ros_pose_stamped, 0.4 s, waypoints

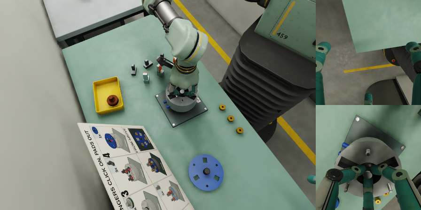R 450 -189 98, 0 -1 -100, -94 34 -1, 11, tips 0 -14 146, 11 7 146, -12 6 147. L 487 304 217, 0 0 -100, 0 -100 0, 142, tips 0 82 147, 71 -41 147, -71 -41 147. Base. Camera 731 3 689, -28 -34 -90, -68 73 -6
right_pose: {position: {x: 0.4497, y: -0.1885, z: 0.0979}, orientation: {x: 0.573, y: -0.820, z: 0.006, w: 0.001}}
right_gripper: {position: 0.0112}
right_thumb: {thumb_x: 0.0000, thumb_y: -0.0143, thumb_z: 0.1462}
right_index: {index_x: 0.0112, index_y: 0.0067, index_z: 0.1457}
right_middle: {middle_x: -0.0117, middle_y: 0.0065, middle_z: 0.1467}
left_pose: {position: {x: 0.4867, y: 0.3039, z: 0.2172}, orientation: {x: -1.000, y: -0.001, z: 0.001, w: 0.000}}
left_gripper: {position: 0.1421}
left_thumb: {thumb_x: 0.0000, thumb_y: 0.0820, thumb_z: 0.1466}
left_index: {index_x: 0.0711, index_y: -0.0410, index_z: 0.1465}
left_middle: {middle_x: -0.0711, middle_y: -0.0410, middle_z: 0.1465}
base: {forward: 0.0000, left: 0.0000, turn_left: 0.000}

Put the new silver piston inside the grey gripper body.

right_pose: {position: {x: 0.4492, y: -0.1888, z: 0.0942}, orientation: {x: 0.572, y: -0.820, z: 0.006, w: 0.001}}
right_gripper: {position: 0.0003}
right_thumb: {thumb_x: 0.0000, thumb_y: 0.0039, thumb_z: 0.1362}
right_index: {index_x: -0.0096, index_y: -0.0070, index_z: 0.1302}
right_middle: {middle_x: 0.0117, middle_y: -0.0074, middle_z: 0.1303}
left_pose: {position: {x: 0.4868, y: 0.3038, z: 0.2172}, orientation: {x: -1.000, y: -0.001, z: 0.001, w: 0.001}}
base: {forward: 0.0001, left: 0.0001, turn_left: 0.000}
